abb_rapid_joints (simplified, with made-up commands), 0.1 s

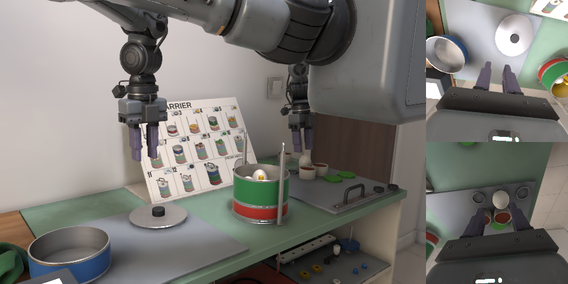R joints 104 46 -129 91 -68 15 -52, 476 -354 92, -15 -1 -99, 7 -100 0, 55. L joints 121 65 -124 129 -78 7 -30, 369 324 196, 0 0 -100, -1 -100 0, 28. Torso joints 480. Base. Camera -370 693 414, 78 -59 -23, -60 -80 1
T_ROB_R: MoveAbsJ [103.9,45.7,-129.0,90.7,-67.8,15.1,-51.6], v10, fine, tool0;
T_ROB_R: g_MoveTo 54.8;
T_ROB_L: MoveAbsJ [121.4,65.1,-123.7,128.7,-78.3,7.0,-29.9], v10, fine, tool0;
T_ROB_L: g_MoveTo 27.8;
Set_torso [480.3];
Set_base [0.0,0.0,0.0];

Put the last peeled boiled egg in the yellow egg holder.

T_ROB_R: MoveAbsJ [99.8,44.5,-128.0,85.9,-66.6,14.4,-55.2], v200, fine, tool0;
T_ROB_L: MoveAbsJ [121.9,65.2,-123.4,128.8,-78.7,7.5,-29.8], v20, fine, tool0;
Set_torso [476.4];
